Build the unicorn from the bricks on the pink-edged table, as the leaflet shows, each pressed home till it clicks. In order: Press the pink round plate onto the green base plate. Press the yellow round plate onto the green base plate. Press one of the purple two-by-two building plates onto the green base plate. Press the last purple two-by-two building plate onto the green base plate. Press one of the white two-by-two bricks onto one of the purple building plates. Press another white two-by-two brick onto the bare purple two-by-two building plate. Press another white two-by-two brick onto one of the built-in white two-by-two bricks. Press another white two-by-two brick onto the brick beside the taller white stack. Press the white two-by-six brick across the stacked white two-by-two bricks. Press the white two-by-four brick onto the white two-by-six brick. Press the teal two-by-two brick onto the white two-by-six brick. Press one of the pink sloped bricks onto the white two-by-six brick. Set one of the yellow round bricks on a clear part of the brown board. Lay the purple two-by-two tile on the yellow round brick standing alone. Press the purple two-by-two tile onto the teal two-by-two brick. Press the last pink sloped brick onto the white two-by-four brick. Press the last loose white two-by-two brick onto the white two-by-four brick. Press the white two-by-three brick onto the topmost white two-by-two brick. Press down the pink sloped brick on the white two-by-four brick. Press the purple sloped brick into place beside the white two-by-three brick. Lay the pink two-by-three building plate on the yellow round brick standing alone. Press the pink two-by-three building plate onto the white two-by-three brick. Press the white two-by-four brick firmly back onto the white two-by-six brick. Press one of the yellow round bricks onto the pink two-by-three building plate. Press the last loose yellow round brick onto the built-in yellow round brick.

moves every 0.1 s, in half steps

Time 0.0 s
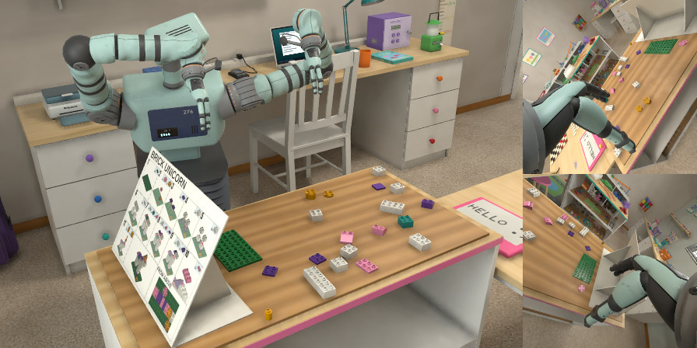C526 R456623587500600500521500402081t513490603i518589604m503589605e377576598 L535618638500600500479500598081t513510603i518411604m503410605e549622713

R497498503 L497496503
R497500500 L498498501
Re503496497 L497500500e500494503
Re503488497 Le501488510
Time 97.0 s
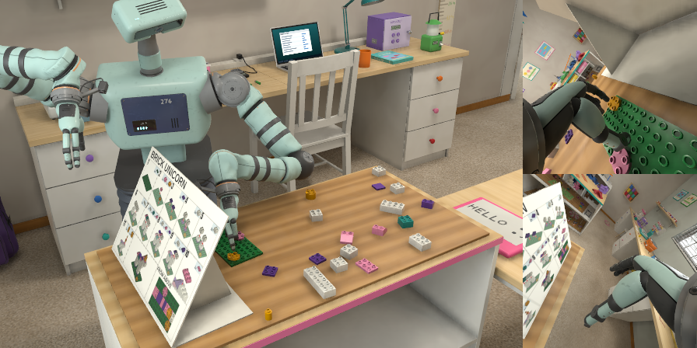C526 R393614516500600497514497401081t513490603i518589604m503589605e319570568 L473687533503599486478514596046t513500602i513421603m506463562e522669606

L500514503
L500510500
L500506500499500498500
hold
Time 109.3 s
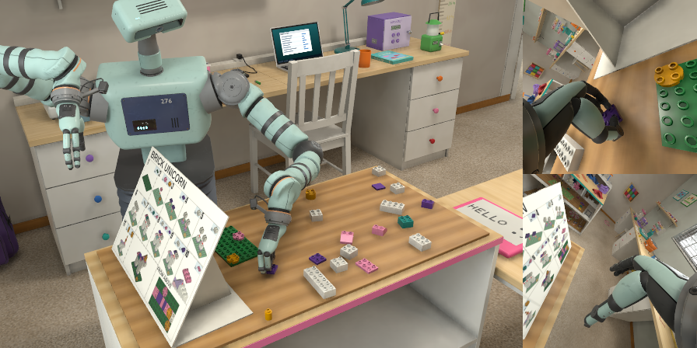C526 R393615516500600497514497401081t513490603i518589604m503589605e319570568 L496693510499600498531502595009t514477590i515447591m505463557e528659602

L500484503t500499500i500501500m500500504
Lt500497499i500502499m500500501
Lt501496499i501504499m500500497
hold
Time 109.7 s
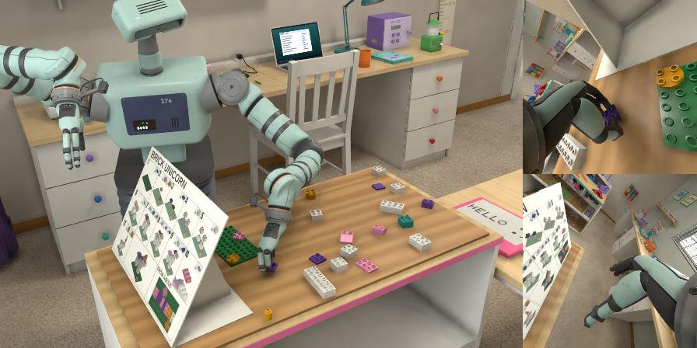C526 R393614516500600497514497401081t513490603i518589604m503589605e319570568 L496692510499600498531502595009t514477591i515446591m505464558e529658602

Lm500500497
L498492501t500498499i500504499
L500478503i500503499m500499498
L495464507500502500500t500499499m500499500
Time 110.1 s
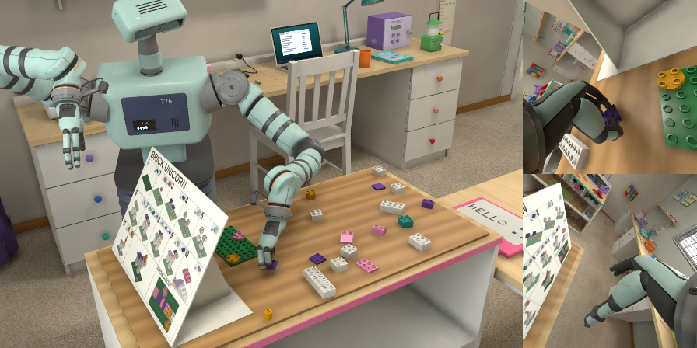C526 R393614516500600497514497401081t513490603i518589604m503589605e319570568 L496689511499600498531502595010t514477591i515446592m505463556e529657601

L479450525501516502500i500502499m500500501
L463446547501532504500m500500502
L452464558502544506500m500501502e513494512
L448486562504550507500i501504499e505504512
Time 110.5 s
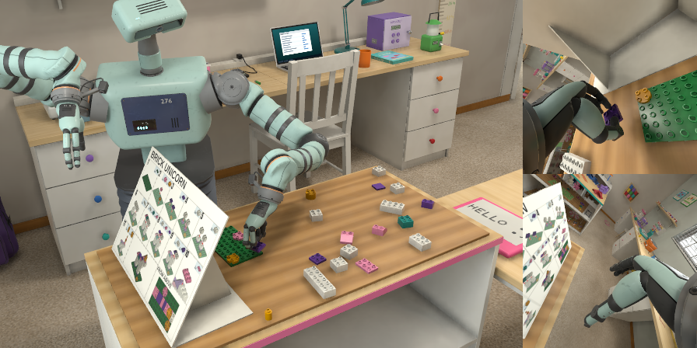C526 R393615516500600497514497401081t513490603i518589604m503589605e319570568 L488681520496600500554502584010t514477591i515446592m505463558e533654603

L446498563504552507500t500498499i501504498e502506512
L445506565505552506500m500500499e499508508
L449514561504546505500e494512505
L456520553504536505500e491516505
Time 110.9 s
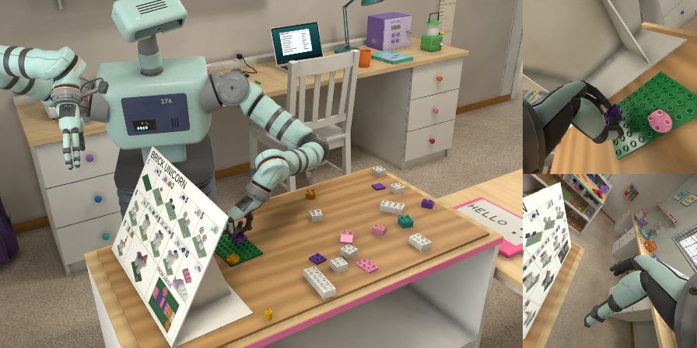C526 R393614516500600497514497401081t513490603i518589604m503589605e319570568 L477683533493600504580503560010t514477591i515446592m505464557e533656606

L470522536505522503500
L486522517m500499499
L495512507t500497498
Li501504498
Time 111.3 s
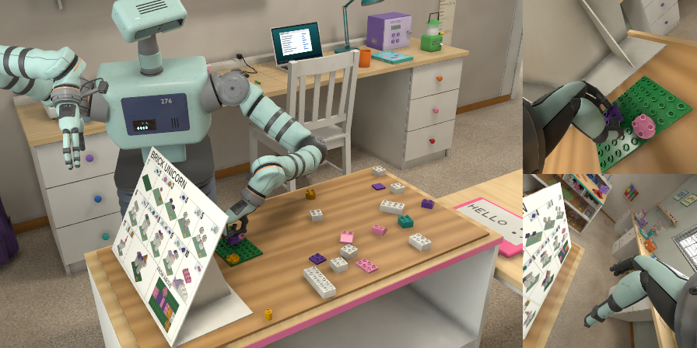C526 R393615516500600497514497401081t513490603i518589604m503589605e319570568 L474687537493600506583503555011t514477591i515446592m505463556e532658607

Lm500500499
Li501505498
Lt500496498m500500499
Lm500500499
L498500501497500500500
L500508500486492496500m500500499
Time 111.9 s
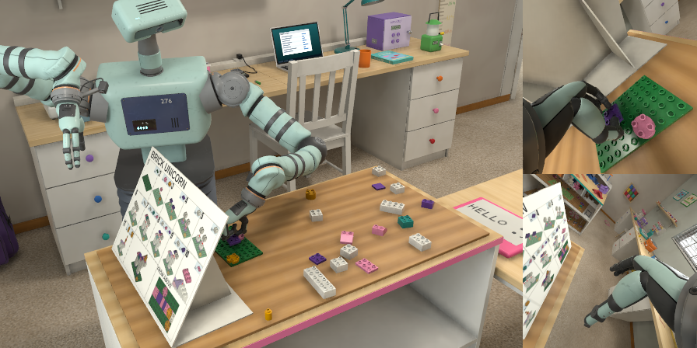C526 R393615516500600497514497401081t513490603i518589604m503589605e319570568 L474688537493600504583503556011t514477591i515446592m505463555e532659608

L500516500476486494500
L500516503483490496500
L500512503
L498508501
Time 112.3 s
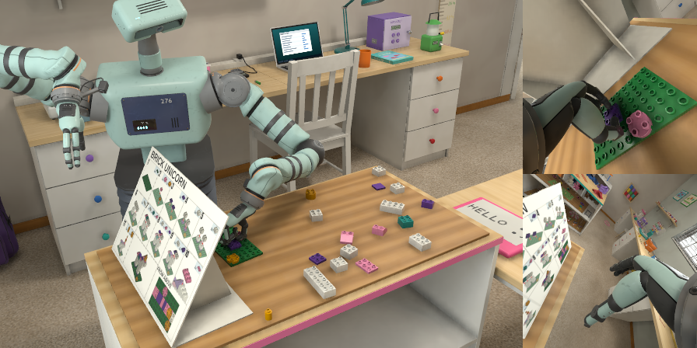C526 R393614516500600497514497401081t513490603i518589604m503589605e319570568 L474692536496600494580507560009t514477590i515447591m505463554e531663613

L498504501
Li500502500
L500500503m500500501
Lt500500501i499497501m500500502
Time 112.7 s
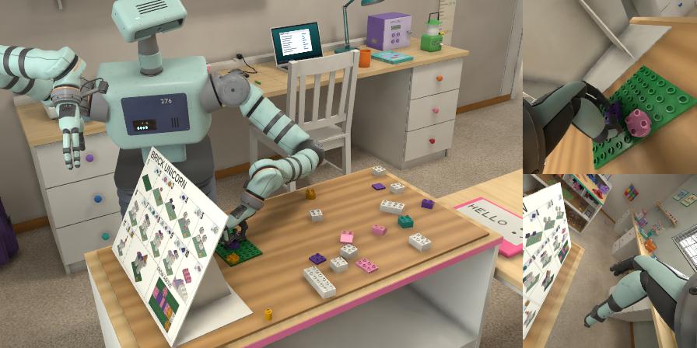C526 R393614516500600497514497401081t513490603i518589604m503589605e319570568 L474692536496600494580507560004t514473589i516450590m505463555e531663613

Li499499501m500500503
hold
Li500498501m500500503
hold
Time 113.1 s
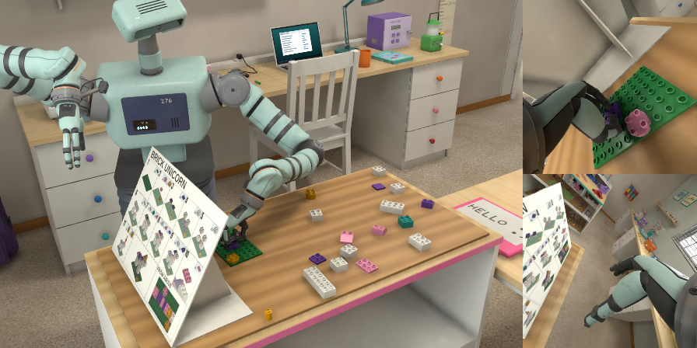C526 R393614516500600497514497401081t513490603i518589604m503589605e319570568 L474692537496600495580507560006t514474589i515448591m505463558e531663613

Lt501501501m500500503
hold
L498496501t500501501
Lt500502501i500498500
L500496500t499505501i499495500m500500501
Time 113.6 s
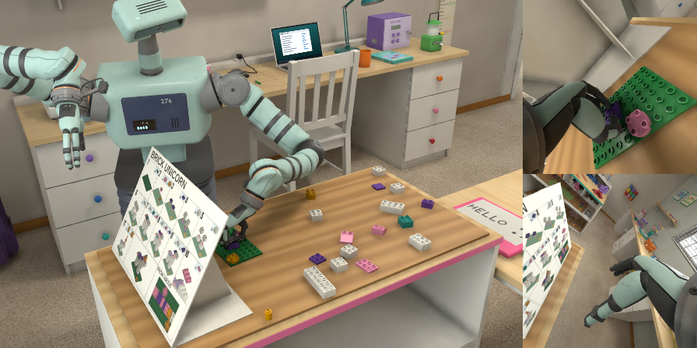C526 R393615516500600497514497401081t513490603i518589604m503589605e319570568 L474692536496600495580507560008t515475590i515446592m505463560e531663613

Lt499509501i498491500m500500502
L498496501t499510501i498491500
Lt499508501
Lt500504500
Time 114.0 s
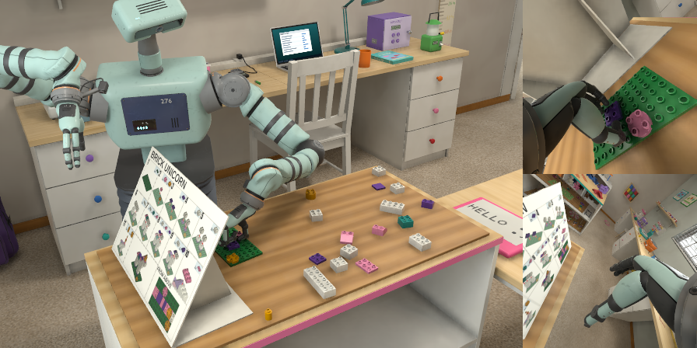C526 R393614516500600497514497401081t513490603i518589604m503589605e319570568 L474692536496600495580507560022t514485591i513437592m505463562e531663613

hold
Lt500500499
hold
L500494503
L500490503
L498484501
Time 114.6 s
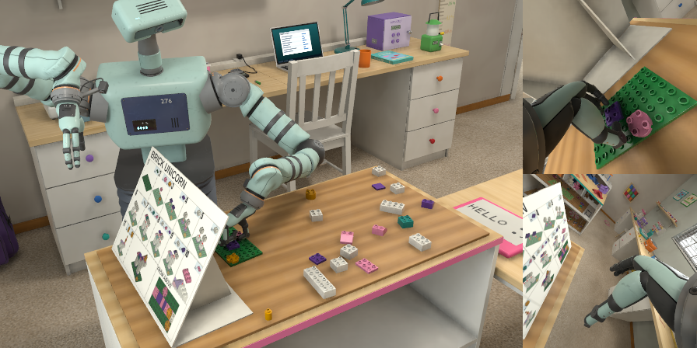C526 R393614516500600497514497401081t513490603i518589604m503589605e319570568 L474691536496600495580507560024t514486590i513436592m505463562e531663613

L498480501500504500500
L498482501500508500500
L498482501503514497500
L498480501505518496500
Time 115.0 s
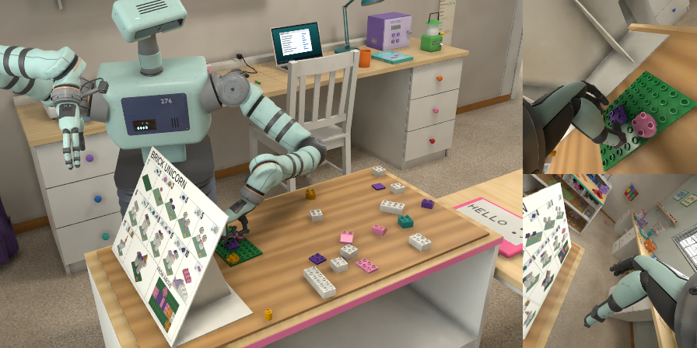C526 R393614516500600497514497401081t513490603i518589604m503589605e319570568 L474688536496600496583506555024t513486590i513436592m505463562e532660610

L498482501505518496500
L498484501503514497500
L498488501502508499500
hold
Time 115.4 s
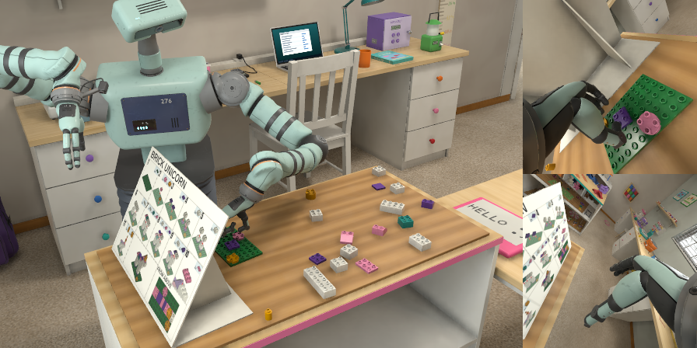C526 R393615516500600497514497401081t513490603i518589604m503589605e319570568 L474685536498600498589503546024t513486590i513436592m505463562e533657607

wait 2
Lt500501501i500499501
Lt500504507i500494508m499500510
Lt501512513i501484513m499492527
Lt501520512i503480511m498468540
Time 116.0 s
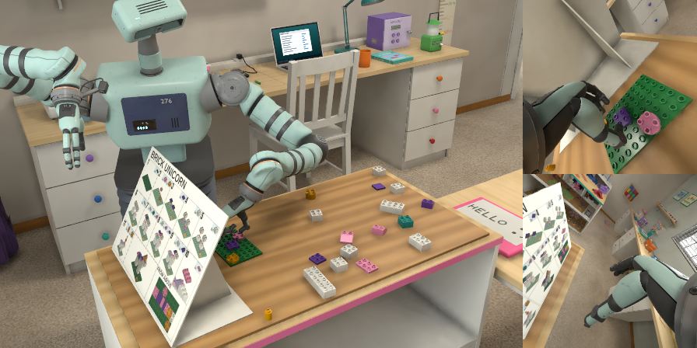C526 R393614516500600497514497401081t513490603i518589604m503589605e319570568 L474685536498600499589503546028t514488595i513431597m505464568e533657607

Lt501520506i504486505m499450532
Lt499513500i502493499m499456515
Lt498506499i502497499m500477502
Lm500490499
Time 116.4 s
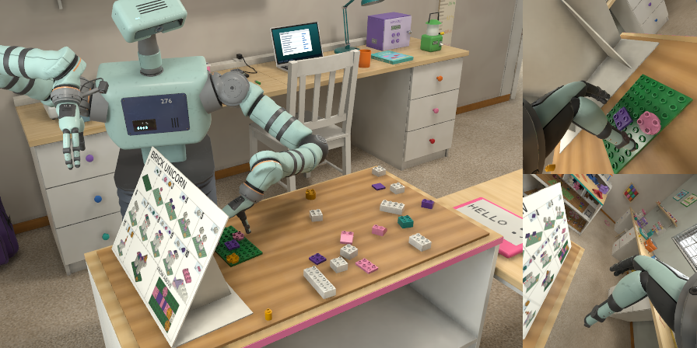C526 R393614516500600497514497401081t513490603i518589604m503589605e319570568 L474685536498600499589503546081t514510603i516413604m503414606e533657607

hold
hold
L498502501500504500500t500495501i500510501m500507500
L497506500500508500500t500489501i500515501m500512500
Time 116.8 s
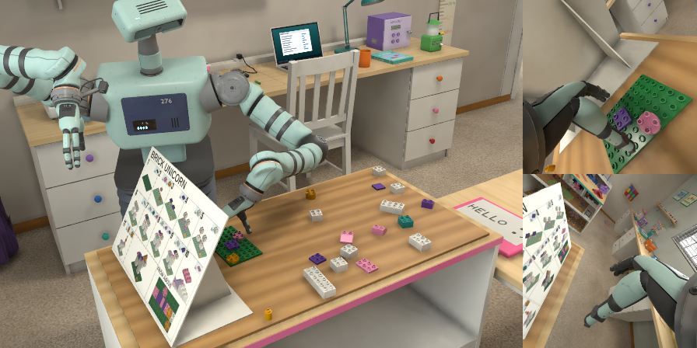C526 R393614516500600497514497401081t513490603i518589604m503589605e319570568 L474685536498600499589503546081t512510603i518411604m504410605e532657606

L499508498500506500500t500485501i500514501m500512500
L500508500t500487500i500512500m500512500
Lt500488500i500505500m500512500
L498498501t500494500i500504500m500505500
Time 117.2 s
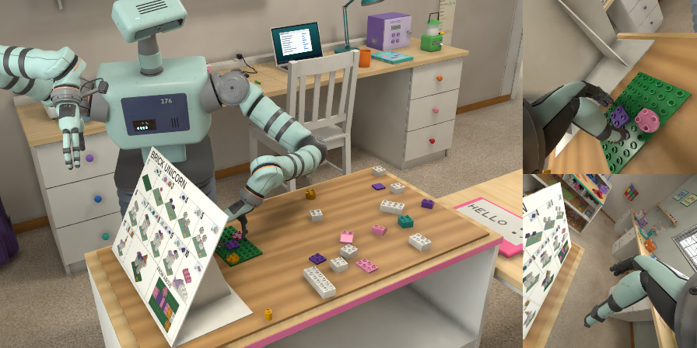C526 R393615516500600497514497401081t513490603i518589604m503589605e319570568 L474687536497600499590503543052t513493604i517430605m504428605e532658606

Lt500495500i500503500m500505500
Lt500496500i500503500m500501500
Lt501487499i500509499m500505499
Lt500499500i500501500m500501500
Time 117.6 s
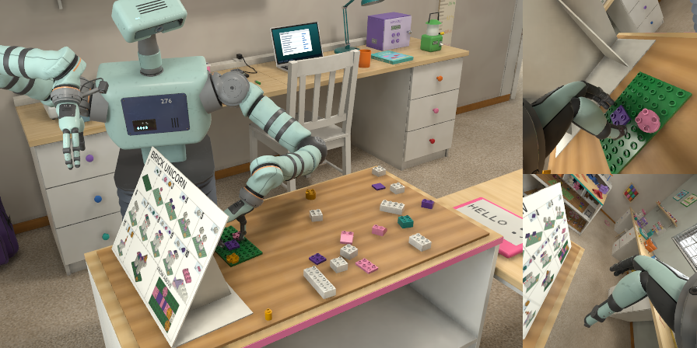C526 R393614516500600497514497401081t513490603i518589604m503589605e319570568 L473687536498600499590503543040t513486604i517434605m504432605e532658606

Lm500501500
hold
hold
L501504502500500497500
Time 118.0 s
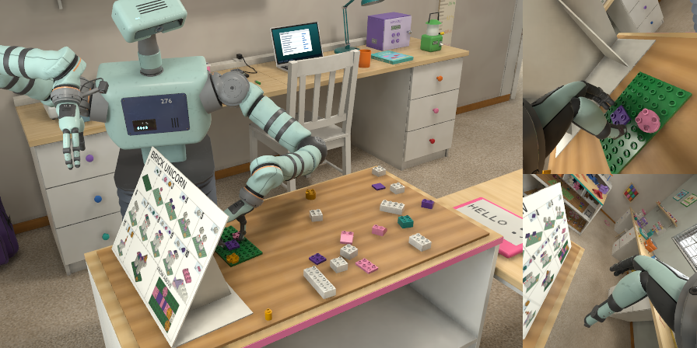C526 R393614516500600497514497401081t513490603i518589604m503589605e319570568 L473687536498600499590503543041t513487604i517434605m504433605e532658606

L501510502502502496500
L498508501
L498506501
Le492510499
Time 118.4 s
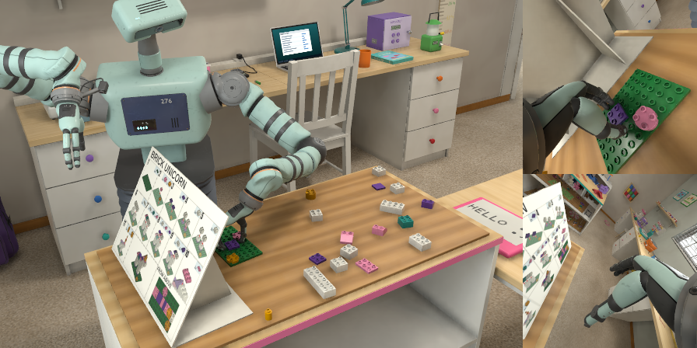C526 R393615516500600497514497401081t513490603i518589604m503589605e319570568 L474690536499600500591501542042t513488604i517434605m504433605e531658606

hold
hold
Lt500497500i500503500m500503500
Lt500495500i500505500m500505500
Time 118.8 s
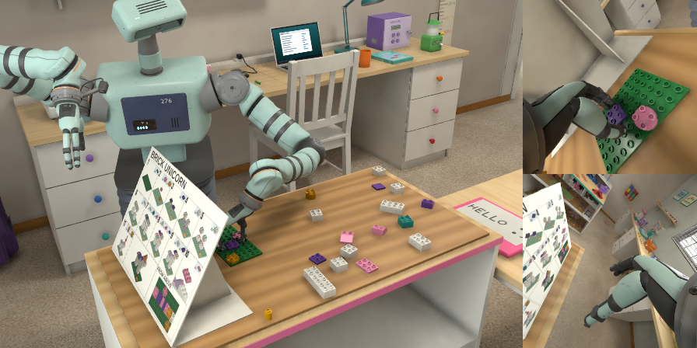C526 R393614516500600497514497401081t513490603i518589604m503589605e319570568 L474690536499600500591501542040t513487604i517435605m504435605e530659606

Li500505500m500505500
Lt500495500i500504500m500505500
Lt500498500i500502500m500501500
Lt500499500i500502500
Lm500501500
Lt500499500
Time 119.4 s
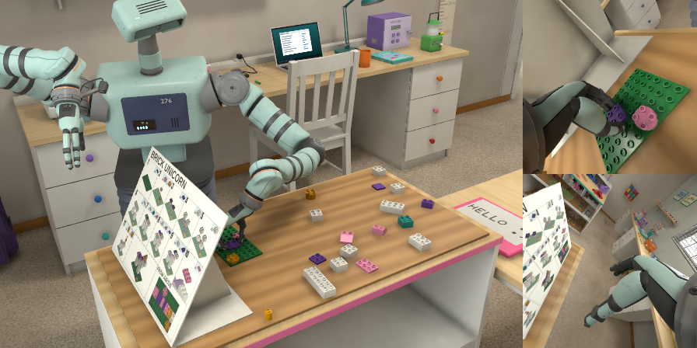C526 R393614516500600497514497401081t513490603i518589604m503589605e319570568 L474690536499600500591501542030t513482604i517440605m504439605e530659606

hold
Lt500498500i500501500
L500498503499498498500t500498500
L503498503500492500500
L504498502500486500500t500498500
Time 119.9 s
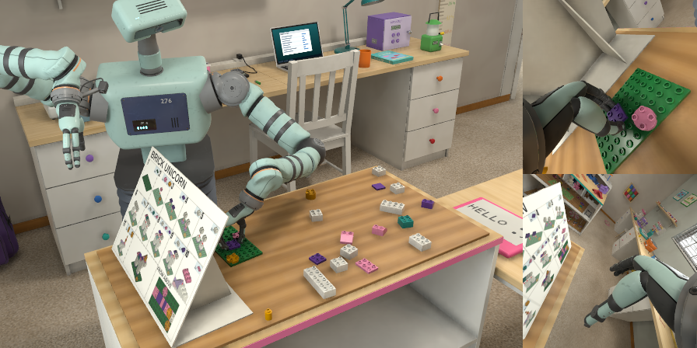C526 R393614516500600497514497401081t513490603i518589604m503589605e319570568 L474690536499600500589501546028t513481605i517441605m504440605e531659607

L505498503500484500500
L505498503500484500500
hold
hold
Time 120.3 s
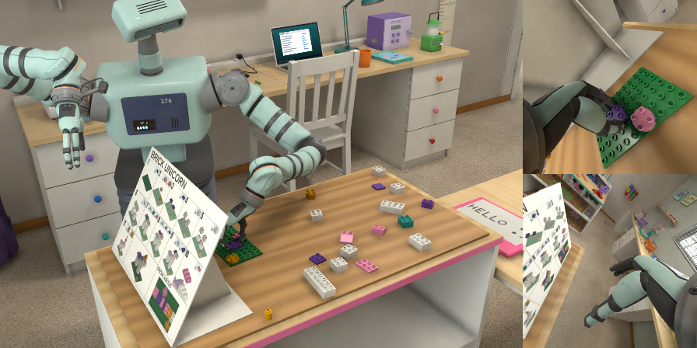C526 R393614516500600497514497401081t513490603i518589604m503589605e319570568 L475690536500600500585501553027t513480604i517441605m504440605e532659608

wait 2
Lt500500499
Lt500502500i500498500m500499500
Lt500505500i500496500m500496500
Lt500506500i500494500m500495500
Lt500505500
Lm500497500
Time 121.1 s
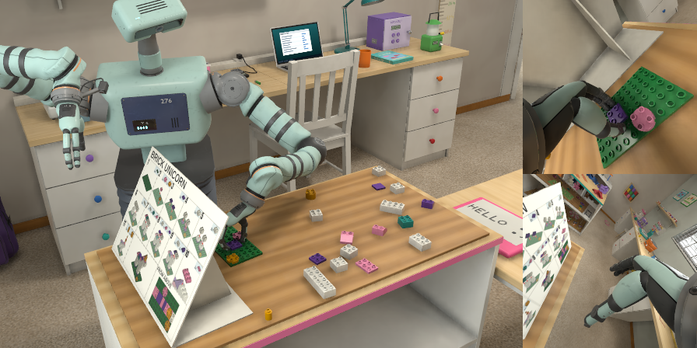C526 R393615516500600497514497401081t513490603i518589604m503589605e319570568 L475690536499600500585501553036t513485604i517437605m504436605e532659609

hold
hold
hold
L500494503
L500492503
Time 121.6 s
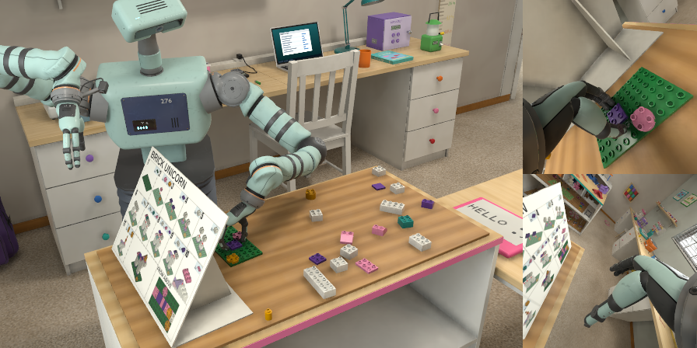C526 R393614516500600497514497401081t513490603i518589604m503589605e319570568 L475690536500600500585501553039t513486604i517435605m504434605e532659609

L498486501
L498478501
L500476503
L500480503
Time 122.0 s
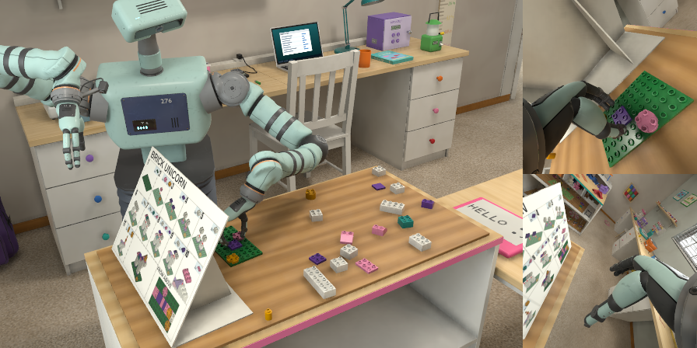C526 R393614516500600497514497401081t513490603i518589604m503589605e319570568 L475686536500600500585501553039t513486604i517435605m504434605e533657608

L498488501
hold
hold
Li500499500
Lt513496501i501491500m500496501
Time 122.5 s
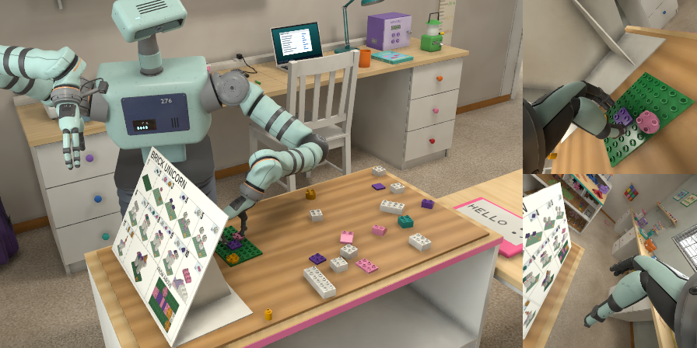C526 R393614516500600497514497401081t513490603i518589604m503589605e319570568 L475685536499600500585501553040t513486604i517434605m504434605e533657607

Lt535477494i502474496m500483502
Lt544458481i504455484m500463498
Lt531445467i504459480m500451487
Lt505446462i503471480m500460483
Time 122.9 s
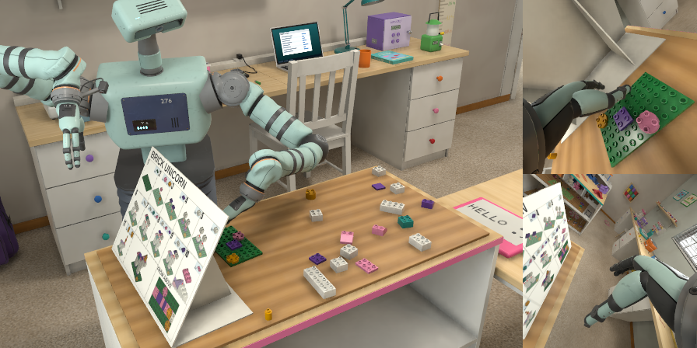C526 R393614516500600497514497401081t513490603i518589604m503589605e319570568 L475685536500600500585501553039t561441582i521389590m503390601e533657607

Lt487462473
Lt487481487i500496497m500491493
Lt493497500i497509509m500501500
Lt497512508i492534522m499532514
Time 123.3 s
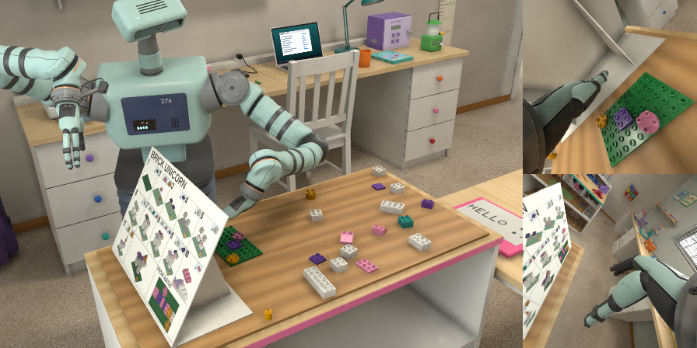C526 R393614516500600497514497401081t513490603i518589604m503589605e319570568 L475685536500600500585501553020t549415564i520386589m503379593e533657607

Lt491524512i492560523m500572504
Lt481534507i496565512m502578474
Lt474536497m503552458
Lt480527495i500522497
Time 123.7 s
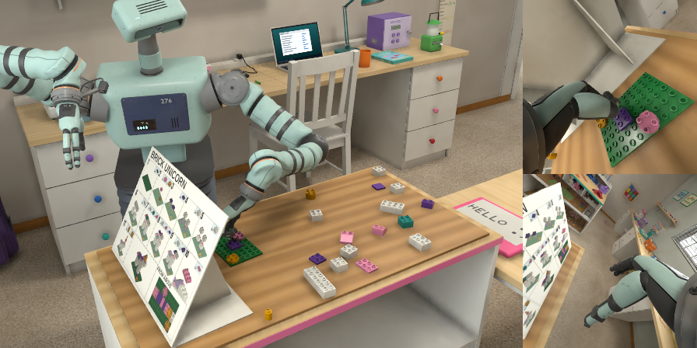C526 R393614516500600497514497401081t513490603i518589604m503589605e319570568 L475685536499600500585501553000t527451572i514453607m505462570e533657607

Lt489515495i500507498
Lt495506498m500501496
Lt496503498i501504499
L501500502i500502500
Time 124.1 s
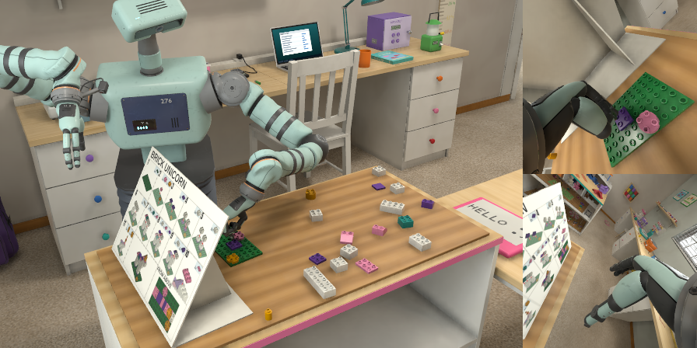C526 R393614516500600497514497401081t513490603i518589604m503589605e319570568 L475685536500600500585501553000t519461569i514457605m505463562e533657607

L501504502502498499500i500503499
L501506502
L500506500
L500508500
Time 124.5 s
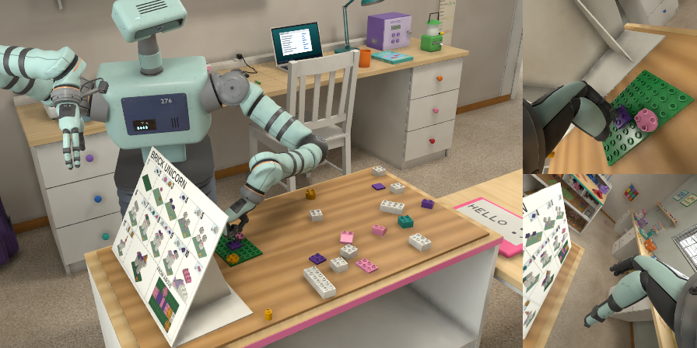C526 R393614516500600497514497401081t513490603i518589604m503589605e319570568 L475687536500600500584500554000t517463568i515462604m505463562e533657607

L501512502
L500516503
L498516501
L498516501
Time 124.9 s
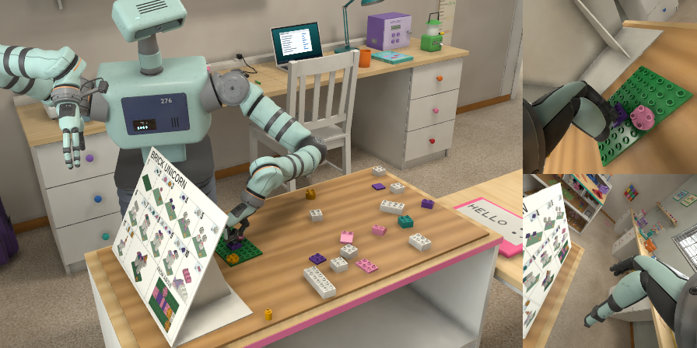C526 R393614516500600497514497401081t513490603i518589604m503589605e319570568 L475690536500600500584500554000t517463568i515463603m505463562e532659608

L498518501
Li499496501
hold
L501500504i499493503
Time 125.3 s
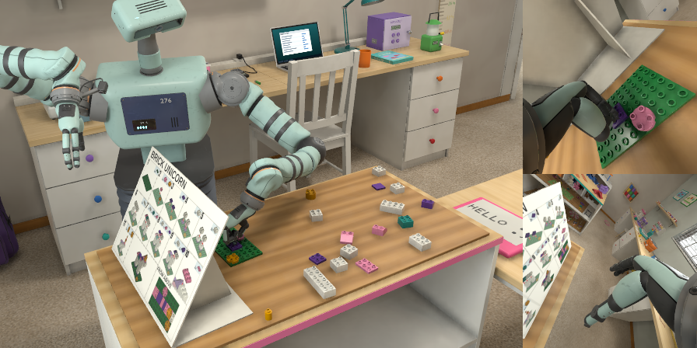C526 R393615516500600497514497401081t513490603i518589604m503589605e319570568 L475691536500600500584500554000t517463568i515465603m505463562e531659608

L501486504i499492503
L500472503
L498464501e502488490
L500470503i500501500e501492492
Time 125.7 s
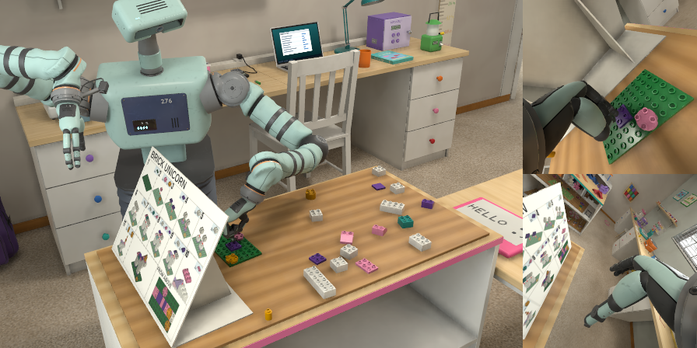C526 R393614516500600497514497401081t513490603i518589604m503589605e319570568 L475686536500600500584500554000t517463568i514458605m505463562e533657607

L500478503
L498486501
Li500501500
hold
hold
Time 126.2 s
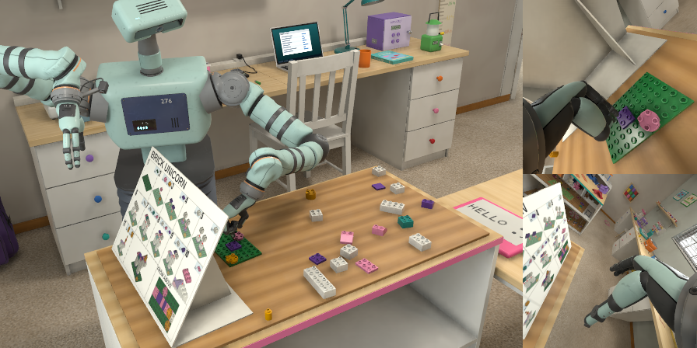C526 R393614516500600497514497401081t513490603i518589604m503589605e319570568 L475684536500600500584500554000t517463568i515460605m505463562e533656607

hold
Lt500500506i499492502m500500503
Lt499507524i498479504m499496519
Lt496527535i499462502m498476537
Lt496542529i502459498m498456537
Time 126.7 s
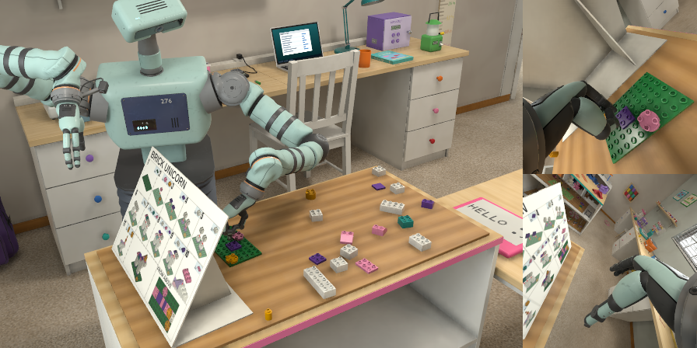C526 R393614516500600497514497401081t513490603i518589604m503589605e319570568 L475684536500600500584500554006t516469590i513441608m504460583e533656607

Lt497541514i504471497m499456523
Lt499524501i503483496m500469507
Lt500511498i503492498m500484500
hold
